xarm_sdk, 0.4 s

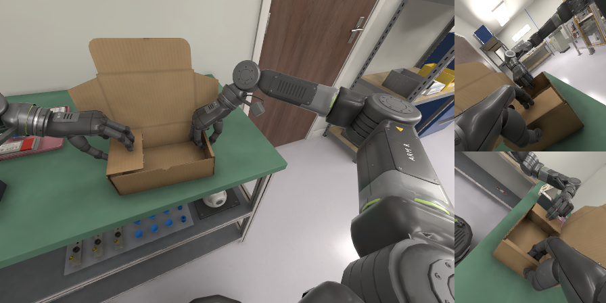R 509 -229 52, 1 5 -100, 19 98 5, 3, tips 16 38 122, 24 57 124, 6 57 123, -10 43 56, -22 42 51. L 555 -4 85, -9 -42 -90, 19 88 -43, 49, tips 15 -15 124, 24 -79 125, 6 -79 125, -10 -40 66, -21 -39 60. Base. Head -32 38. Camera 149 -46 443, 56 -41 -72, -52 -85 9
right.set_servo_cartesian([509.0, -228.8, 51.6, 177.0, -0.2, 169.2])
right.set_gripper_position(30)
right.move_thumb(15.7, 38.3, 122.1)
right.move_index(24.0, 56.9, 123.9)
right.move_middle(6.1, 56.6, 123.3)
right.move_ring(-9.7, 42.9, 56.2)
right.move_little(-21.7, 41.9, 51.2)
left.set_servo_cartesian([555.0, -4.1, 84.6, -154.6, -0.1, 167.6])
left.set_gripper_position(434)
left.move_thumb(14.9, -14.6, 124.1)
left.move_index(23.8, -78.5, 125.4)
left.move_middle(6.3, -78.6, 125.4)
left.move_ring(-10.1, -40.0, 65.9)
left.move_little(-21.1, -39.0, 59.6)
base.move(0.0, 0.0, 0.0)
head.move(-31.6, 38.0)

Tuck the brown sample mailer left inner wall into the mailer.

right.set_servo_cartesian([508.4, -230.1, 47.2, 177.2, -0.3, 169.3])
right.set_gripper_position(0)
right.move_thumb(16.7, 63.6, 109.4)
right.move_index(21.2, 43.2, 118.0)
right.move_middle(4.8, 45.5, 117.3)
right.move_ring(-9.8, 43.0, 56.1)
right.move_little(-21.4, 42.0, 51.0)
left.set_servo_cartesian([554.8, -6.5, 65.6, -164.4, -0.3, 167.6])
left.set_gripper_position(336)
left.move_thumb(14.9, -22.8, 123.1)
left.move_index(23.8, -74.5, 124.4)
left.move_middle(6.4, -75.0, 124.3)
left.move_ring(-10.1, -40.0, 64.4)
left.move_little(-21.0, -38.9, 58.2)
